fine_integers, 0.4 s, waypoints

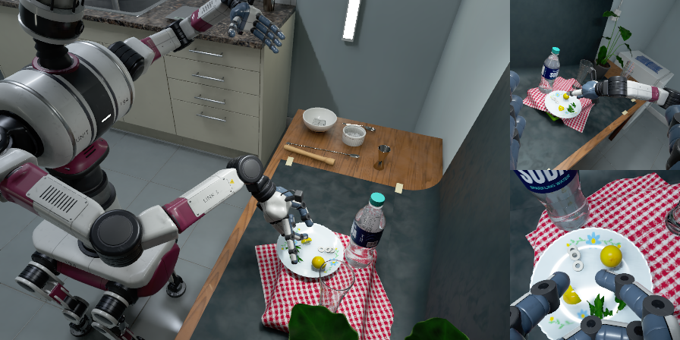R 755 3 146, 70 2 -71, -5 -100 -8, 23, tips 0 -32 145, 23 104 128, 0 8 147, -23 -22 97. L 483 358 484, 60 -78 -19, -71 -63 31, 126, tips 0 76 145, 23 -74 147, 0 -74 147, -23 -74 147. Camera 843 -612 900, -26 70 -67, 94 35 1
75525,325,14557,-28526,1168,-11674,2254,0,-3237,14501,2303,10408,12780,0,787,14673,-2303,-2159,9721,48289,35799,48360,18902,-5744,13363,12610,0,7575,14485,2303,-7410,14652,0,-7410,14652,-2303,-7410,14652

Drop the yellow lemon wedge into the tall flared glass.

75078,1395,12952,-27897,-5677,-9214,2216,0,-3204,14494,2303,10567,12604,0,754,14660,-2303,-2146,9721,48289,35765,48371,18906,-5746,13363,12610,0,7575,14485,2303,-7410,14652,0,-7410,14652,-2303,-7410,14652
